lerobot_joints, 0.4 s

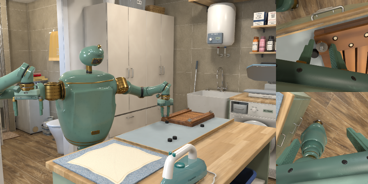R joints 99 102 -59 133 -127 146 -173, 267 -420 212, 0 0 -100, -50 -87 0, 110. L joints 132 124 -111 125 128 -133 -141, 238 531 61, 0 1 -100, 23 97 1, 37. Torso joints 289. Base. Camera 1597 -693 497, -80 58 -14, 58 81 0
{"right_j1.pos": 99.5, "right_j2.pos": 101.9, "right_j3.pos": -59.2, "right_j4.pos": 133.4, "right_j5.pos": -126.6, "right_j6.pos": 146.4, "right_j7.pos": -173.0, "right_grip.pos": 100, "left_j1.pos": 131.7, "left_j2.pos": 123.5, "left_j3.pos": -110.9, "left_j4.pos": 125.0, "left_j5.pos": 128.3, "left_j6.pos": -133.2, "left_j7.pos": -141.3, "left_grip.pos": 33, "t1.pos": 288.8, "forward.pos": 0.0, "left.pos": 0.0, "turn_left.pos": 0.0}

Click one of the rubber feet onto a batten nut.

{"right_j1.pos": 99.5, "right_j2.pos": 101.9, "right_j3.pos": -59.2, "right_j4.pos": 133.4, "right_j5.pos": -126.6, "right_j6.pos": 146.4, "right_j7.pos": -173.0, "right_grip.pos": 100, "left_j1.pos": 125.5, "left_j2.pos": 120.4, "left_j3.pos": -103.9, "left_j4.pos": 124.8, "left_j5.pos": 132.8, "left_j6.pos": -132.5, "left_j7.pos": -131.8, "left_grip.pos": 33, "t1.pos": 288.8, "forward.pos": 0.0, "left.pos": -0.1, "turn_left.pos": 0.0}
